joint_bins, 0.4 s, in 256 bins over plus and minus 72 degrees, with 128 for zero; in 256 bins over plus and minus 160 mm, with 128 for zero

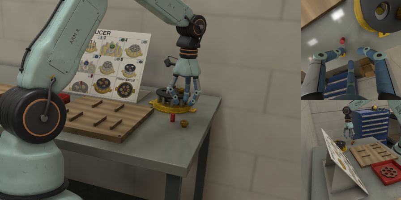R joints 50 21 89 10 62 22, 335 -389 80, 1 -1 -100, 24 -97 1, 37, tips 0 -27 147, 23 13 147, -23 13 147. Torso joints 154. Base. Camera -703 -244 409, 95 -3 -31, -1 -100 6

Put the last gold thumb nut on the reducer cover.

134 124 143 131 118 60 66 128 128 128 128 128 128 128 128 128 128 128 128 128
